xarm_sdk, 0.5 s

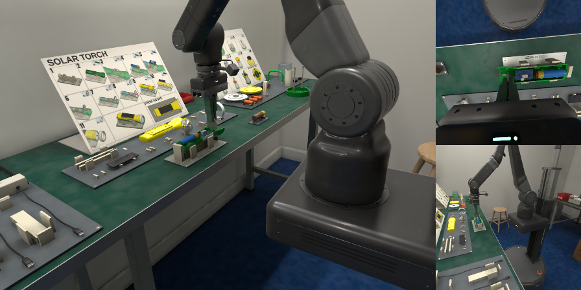R 457 -123 81, 0 0 -100, 7 100 0, 1. Base. Camera -31 561 370, 52 -75 -41, -83 -55 -5
arm.set_servo_cartesian([457.5, -123.5, 80.9, -180.0, 0.0, 176.3])
arm.set_gripper_position(11)
base.move(0.0, 0.0, 0.0)

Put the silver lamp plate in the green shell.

arm.set_servo_cartesian([456.2, -124.9, 78.9, -180.0, 0.0, 176.3])
arm.set_gripper_position(1)
base.move(-0.1, 0.0, 0.0)
